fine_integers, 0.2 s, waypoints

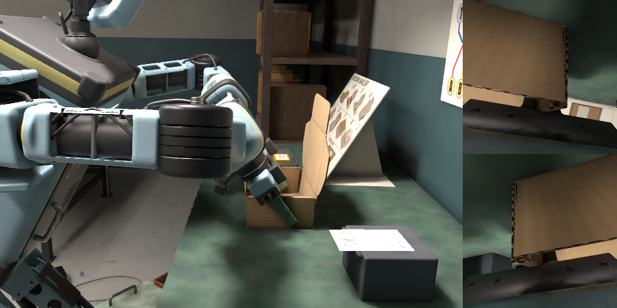R 551 -76 885, 60 -2 -80, 3 100 0, 9. L 557 134 888, 62 -1 -78, 2 100 0, 10. Base. Camera 422 -941 1253, 1 97 -26, 100 0 1
55065,-7580,88464,374,25028,-107,934,55683,13407,88786,306,24697,-83,959,0,0,0

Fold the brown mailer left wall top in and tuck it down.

55320,-7538,87540,352,24774,-124,691,55978,13404,86334,359,24789,-115,678,2,-7,-3
